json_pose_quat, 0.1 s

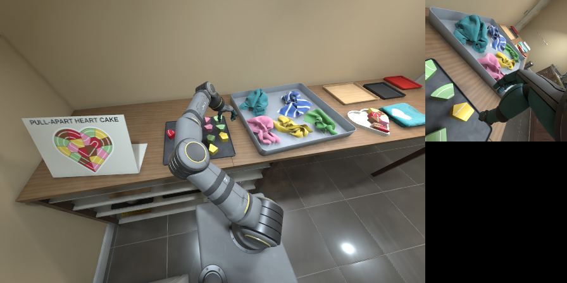R 538 -16 168, 1 0 -100, 11 -99 0, 53, tips 13 7 105, 17 73 106, 3 72 105. Base. Head -10 52. Camera 14 148 677, 61 -11 -79, -17 -98 0
{"arm": {"position": [0.538, -0.016, 0.168], "rotation": [0.000, 0.998, 0.056, 0.003], "gripper": 0.053, "thumb": [0.013, 0.007, 0.105], "index": [0.017, 0.073, 0.106], "middle": [0.003, 0.072, 0.105]}, "base": [0.000, 0.000, 0.000], "head": [-0.175, 0.907]}

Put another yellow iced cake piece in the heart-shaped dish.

{"arm": {"thumb": [0.013, 0.006, 0.105]}, "base": [0.000, 0.011, 0.000]}
